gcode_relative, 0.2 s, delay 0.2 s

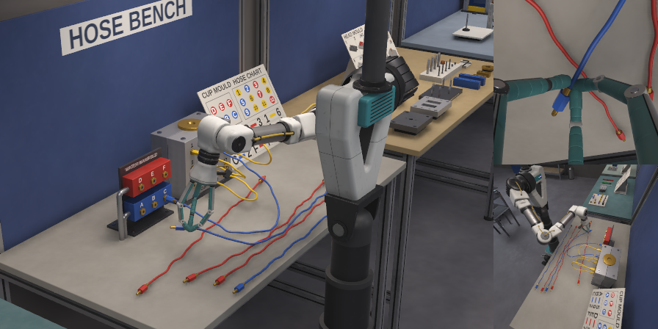R 493 45 78, 12 26 -96, -67 73 12, 0, tips 0 -12 198, 0 1 198, -5 3 196. Base. Camera -831 1565 1159, 54 -74 -40, -80 -60 0

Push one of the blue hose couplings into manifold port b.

G91 G1 X17.8 Y-17.2 Z3.8 A0.4 B-0.7 C-8.3 S46.4
